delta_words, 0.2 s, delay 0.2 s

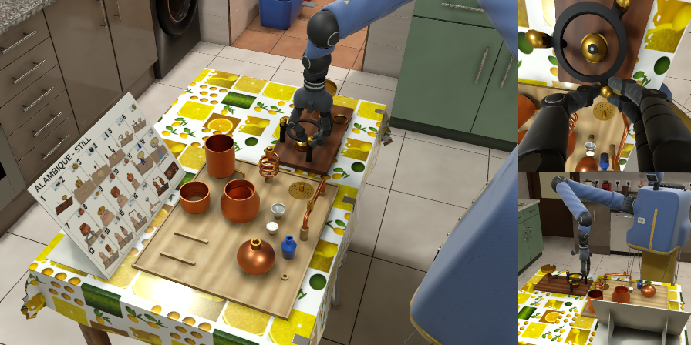R 155 936 1185, 0 100 0, 96 0 -27, 9, tips 0 -17 176, 15 15 178, -15 15 178. Base. Camera 1046, 0 67 74, 100 0 0

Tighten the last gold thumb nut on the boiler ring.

R right 1 away 1 cw 33 close 9t500510496i500493497m500492497
